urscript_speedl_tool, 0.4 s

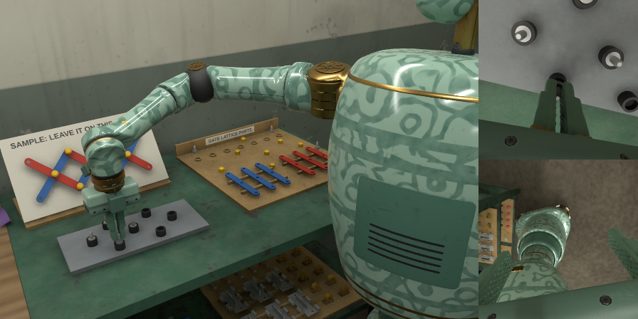R 705 296 908, 0 100 0, 82 0 -57, 110. L -288 576 857, 0 100 0, 84 0 55, 7. Base. Camera 628, -1 42 91, 100 3 0

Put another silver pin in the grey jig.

speedl(in_tool([0.000, 0.000, 0.000, 0.00, 0.00, 0.00]), a=5) # right
rq_move(0) # right
speedl(in_tool([0.001, 0.000, 0.010, 0.00, 0.00, 0.00]), a=5) # left
rq_move(242) # left
set_base([0.000, 0.000, 0.000])
